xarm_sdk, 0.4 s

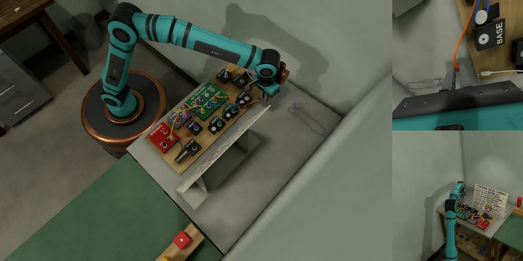R 683 561 61, 10 8 -99, -99 -8 -11, 11. Camera 1059 23 1019, -39 18 -90, 55 84 -7
arm.set_servo_cartesian([682.7, 561.2, 61.3, -173.7, 4.2, -85.2])
arm.set_gripper_position(84)

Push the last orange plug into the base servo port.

arm.set_servo_cartesian([671.2, 545.9, 81.5, -173.8, -10.9, -75.9])
arm.set_gripper_position(0)
